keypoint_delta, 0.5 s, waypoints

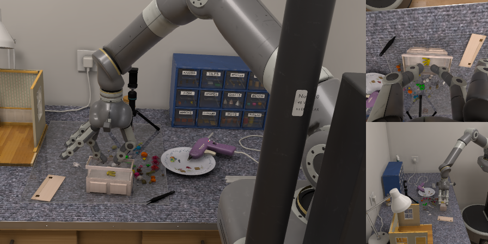R -151 658 1135, 0 100 1, -100 0 2, 15, tips 0 -20 176, 30 121 160, 0 19 178, -30 124 157. Camera 767, 3 43 90, 100 -8 0

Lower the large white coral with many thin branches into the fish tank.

R500472500495501499504501499i500502498m500500500r500500500
